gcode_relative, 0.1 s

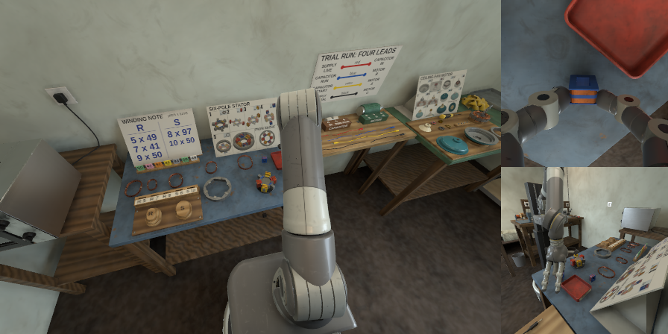R 626 -218 42, 2 -3 -100, 64 -76 3, 24, tips 0 -26 175, 30 118 162, 0 21 177, -30 120 161. Base. Camera 16 141 870, 63 -13 -77, -20 -98 0

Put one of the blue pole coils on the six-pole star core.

G91 G1 X0.0 Y0.0 Z9.0 A0.0 B0.0 C0.0 S8.8
M100 (thumb) 0.0 2.4 -0.8
M100 (index) 0.0 -2.8 2.7
M100 (middle) 0.0 -1.2 0.3
M100 (ring) 0.0 -1.8 1.5
